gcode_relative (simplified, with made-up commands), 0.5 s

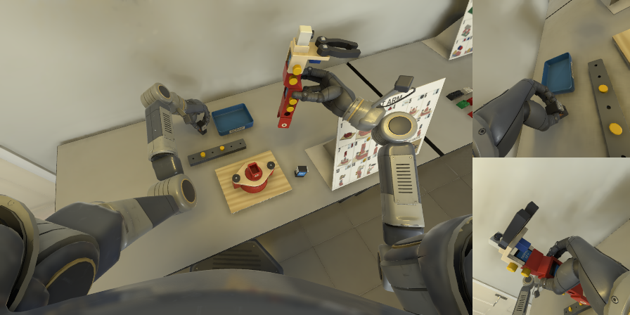R 498 -132 1095, 2 100 1, 100 -2 -1, 42, tips 15 15 124, 24 72 125, 6 72 126, -10 43 56, -22 42 51. L 599 161 801, -3 -2 -100, -74 67 1, 19, tips 15 -30 124, 24 -64 126, 7 -64 125, -10 -43 56, -22 -42 51. Base. Head 2 61. Camera 100 2 1439, 48 2 -88, 3 -100 0

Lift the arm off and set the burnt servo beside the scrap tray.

T1 G91 G1 X0.0 Y0.0 Z0.0 A0.0 B0.0 C0.0 S27.4
T2 G91 G1 X6.1 Y8.0 Z-24.2 A0.4 B-1.1 C0.6 S4.2
